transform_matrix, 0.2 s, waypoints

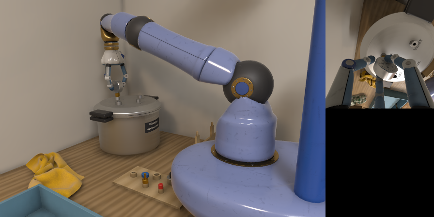R 595 -305 245, -1 0 -100, -90 43 1, 27, tips 0 -21 146, 19 10 146, -20 11 146. Base. Camera 45 616 413, 33 -91 -25, -94 -34 -3
matrix: -0.431 -0.902 -0.007 0.595 -0.902 0.431 0.002 -0.305 0.001 0.007 -1.000 0.245; gripper: 0.027; thumb: 0.000 -0.021 0.146; index: 0.019 0.010 0.146; middle: -0.020 0.011 0.146
base: 0.000 0.000 0.000

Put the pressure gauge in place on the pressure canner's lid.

matrix: -0.192 -0.981 -0.001 0.592 -0.981 0.192 -0.005 -0.303 0.005 0.000 -1.000 0.247; gripper: 0.057; thumb: 0.000 -0.038 0.147; index: 0.034 0.019 0.147; middle: -0.034 0.020 0.147
